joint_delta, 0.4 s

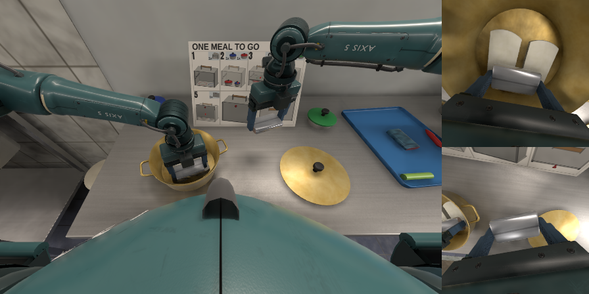R joints 104 35 -103 102 -79 84 -136, 451 -131 151, 0 0 -100, 35 -94 0, 88. L joints 95 33 -112 119 -96 71 -72, 360 99 37, 0 0 -100, 37 -93 0, 88. Torso joints 402. Base. Head 0 52. Camera 105 0 473, 62 0 -79, 0 -100 0

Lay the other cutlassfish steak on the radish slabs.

R500500500500500500500497 L501500499504494499506513 B500500500
